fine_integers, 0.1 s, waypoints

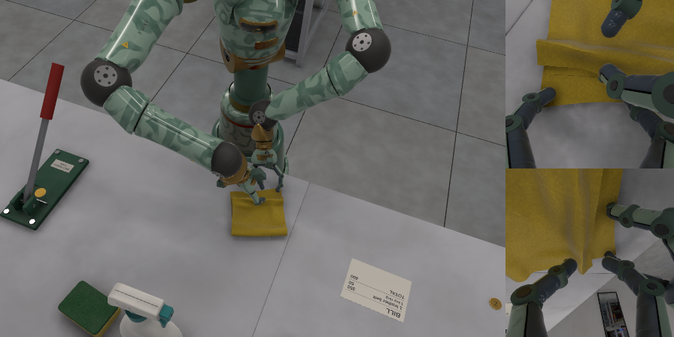R 359 -131 39, 5 48 -87, -93 34 14, 18, tips 0 -15 96, 0 14 97. L 337 -112 10, 57 -20 -79, -32 -95 0, 50, tips 0 31 96, 0 -31 97. Camera 804 -387 825, -53 27 -81, 40 91 4
35940,-13094,3910,-15429,22955,5524,1825,0,-1490,9636,0,1425,9684,33685,-11203,1035,28409,-4667,9604,5040,0,3069,9637,0,-3061,9650

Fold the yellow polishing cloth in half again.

35964,-13108,1839,-15428,22960,5527,1826,0,-1528,9708,0,1374,9725,33670,-11206,959,28527,-4471,9500,5025,0,3071,9641,0,-2992,9666
